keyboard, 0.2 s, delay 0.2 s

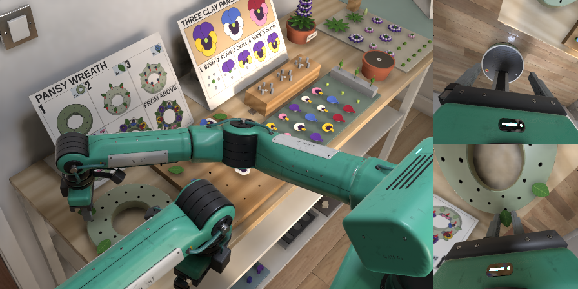R -274 949 675, 0 100 0, 11 0 -99, 25. L 8 787 419, 1 100 -1, 53 0 85, 110. Base. Camera 1019, 3 72 69, 100 -4 0

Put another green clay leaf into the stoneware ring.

R> x25
